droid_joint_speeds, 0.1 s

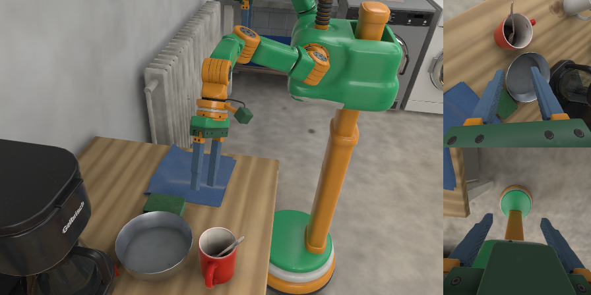R joints 155 -4 -115 63 -21 102 -121, 279 16 1153, 0 0 -100, 0 -100 0, 80. L joints 114 17 88 72 68 63 65, 281 583 1026, 2 48 -88, 42 79 45, 45. Torso joints 770. Camera 145 1094 1516, 15 -78 -60, -98 -20 1

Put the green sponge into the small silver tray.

[0.00, -0.01, 0.00, -0.02, 0.00, 0.00, 0.00, 0.00, 0.12, -0.12, 0.21, 0.21, 0.30, 0.04, 0.28, 0.44, 0.000]
